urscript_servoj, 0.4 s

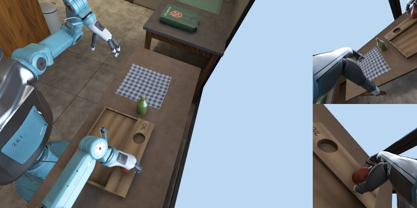R joints 99 19 -86 97 52 -86 79, 572 -27 77, 0 0 -100, 100 0 0, 72, tips 15 3 125, 21 90 126, 4 90 125. L joints 16 76 54 128 93 -113 29, 336 424 255, 0 0 -100, -100 0 0, 96, tips 15 12 123, 21 -106 124, 4 -106 125. Torso joints 230. Base. Camera 618 -215 827, 2 58 -82, 97 18 15
servoj([1.7270, 0.3241, -1.5054, 1.6981, 0.9059, -1.4976, 1.3773]) # right
rq_move(64) # right
set_thumb([0.015, 0.003, 0.125]) # right
set_index([0.021, 0.090, 0.126]) # right
set_middle([0.004, 0.090, 0.125]) # right
servoj([0.2759, 1.3252, 0.9416, 2.2396, 1.6295, -1.9806, 0.5096]) # left
rq_move(0) # left
set_thumb([0.015, 0.012, 0.123]) # left
set_index([0.021, -0.106, 0.124]) # left
set_middle([0.004, -0.106, 0.125]) # left
set_torso([0.230])
set_base([0.000, 0.000, 0.0000])

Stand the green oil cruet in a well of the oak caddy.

servoj([1.7598, 0.3233, -1.5024, 1.6960, 0.9392, -1.5057, 1.3723]) # right
rq_move(56) # right
set_thumb([0.015, 0.001, 0.125]) # right
set_index([0.021, 0.092, 0.126]) # right
set_middle([0.004, 0.091, 0.125]) # right
servoj([0.2753, 1.3230, 0.9418, 2.2408, 1.6282, -1.9812, 0.5089]) # left
